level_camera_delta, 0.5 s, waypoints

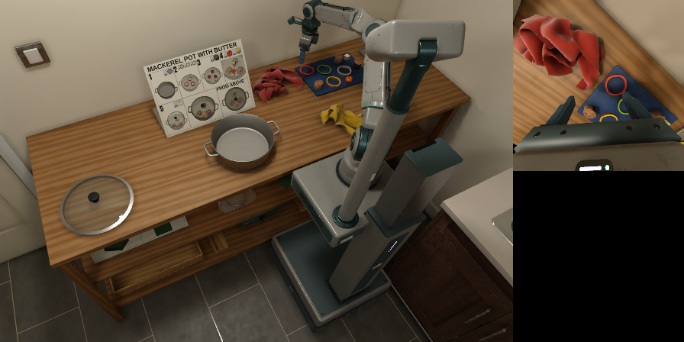R 255 1061 1423, -2 100 2, 35 -1 94, 88. Base. Camera 1207, 3 81 58, 100 -3 0

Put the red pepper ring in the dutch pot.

R531546546498497498500 B500500500
